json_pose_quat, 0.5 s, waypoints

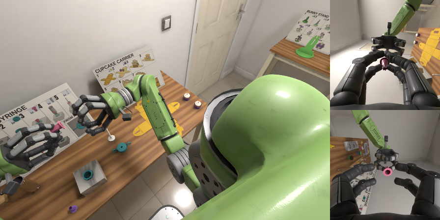R 455 -32 422, 0 100 0, 0 0 100, 40, tips 18 -28 131, 18 28 130, -18 28 130, -18 -28 130. L 463 35 429, 1 -100 5, -5 -5 -100, 0, tips 19 4 146, 18 -8 146, -18 -12 146, -18 13 146. Base. Camera 89 -51 821, 46 -42 -79, -67 -74 0
{"right": {"position": [0.455, -0.032, 0.422], "rotation": [0.001, 0.001, 0.708, 0.707], "gripper": 0.040, "thumb": [0.018, -0.028, 0.131], "index": [0.018, 0.028, 0.130], "middle": [-0.018, 0.028, 0.130], "ring": [-0.018, -0.028, 0.130]}, "left": {"position": [0.463, 0.035, 0.429], "rotation": [0.013, 0.023, -0.689, 0.724], "gripper": 0.000, "thumb": [0.019, 0.004, 0.146], "index": [0.018, -0.008, 0.146], "middle": [-0.018, -0.012, 0.146], "ring": [-0.018, 0.013, 0.146]}, "base": [0.000, 0.000, 0.000]}

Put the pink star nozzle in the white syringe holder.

{"right": {"rotation": [-0.002, 0.004, 0.705, 0.709], "thumb": [0.018, -0.029, 0.131], "index": [0.018, 0.027, 0.131], "middle": [-0.018, 0.027, 0.131], "ring": [-0.018, -0.029, 0.131]}, "left": {"position": [0.458, 0.033, 0.419], "rotation": [0.001, -0.002, -0.706, 0.709], "thumb": [0.019, -0.004, 0.142], "index": [0.018, 0.004, 0.140], "middle": [-0.018, 0.000, 0.141], "ring": [-0.018, 0.000, 0.141]}}
